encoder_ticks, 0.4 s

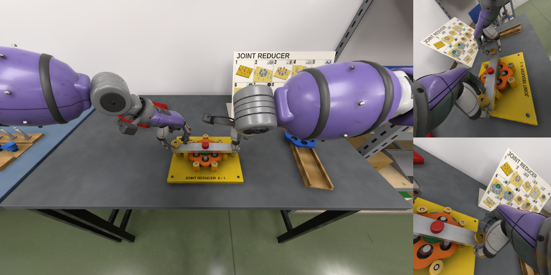R joints 129 38 -103 125 55 -89 107, 488 -96 83, 0 1 -100, 96 -29 0, 41, tips 14 19 124, 24 75 125, 7 75 125, -10 40 66. L joints 143 50 -122 115 94 -35 5, 490 99 83, 0 1 -100, -55 84 0, 40, tips 14 -20 124, 24 -74 125, 7 -74 125, -10 -41 66. Torso joints 382. Base. Head 0 45. Camera 182 0 414, 71 0 -71, 0 -100 0
3512,2481,876,3473,2676,1033,3264,41,14,19,124,24,75,125,7,75,125,-10,40,66,3671,2621,665,3361,3118,1649,2107,40,14,-20,124,24,-74,125,7,-74,125,-10,-41,66,382,0,0,2048,2048,2560

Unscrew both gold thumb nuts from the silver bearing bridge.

3547,2317,826,3315,2884,866,3661,40,14,18,124,24,75,125,6,75,125,-10,40,66,3461,2576,911,3144,3443,1363,1400,40,14,-20,124,24,-74,125,7,-74,125,-10,-40,65,386,0,0,2048,2049,2559
